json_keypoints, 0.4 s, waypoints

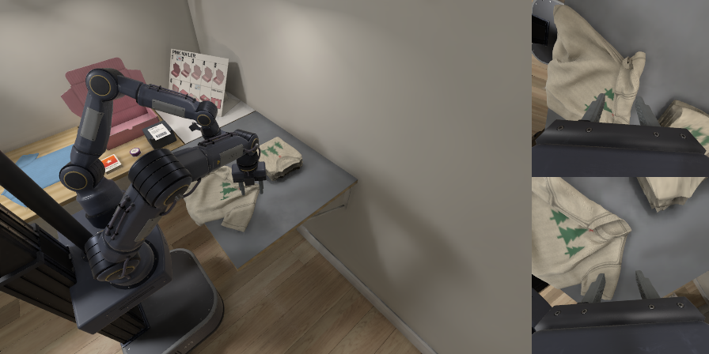R 511 -200 887, -1 0 -100, 82 -58 0, 55. L 496 3 900, 0 1 -100, 95 30 0, 54. Base. Camera 225 -729 1582, 38 57 -73, 79 -61 -7
{"right": {"points": [511.9, -199.8, 1006.8, 480.6, -178.4, 887.0, 541.8, -221.5, 886.7]}, "left": {"points": [495.8, 1.7, 1020.0, 531.2, 13.6, 900.0, 460.1, -8.6, 900.0]}, "base": [0.0, 0.0, 0.000]}

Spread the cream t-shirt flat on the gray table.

{"right": {"points": [511.9, -199.5, 1007.6, 480.8, -178.0, 887.7, 541.8, -221.4, 887.5]}, "left": {"points": [498.5, -17.8, 1003.7, 531.1, -7.2, 883.8, 465.6, -26.9, 883.7]}, "base": [0.4, 0.8, -0.001]}
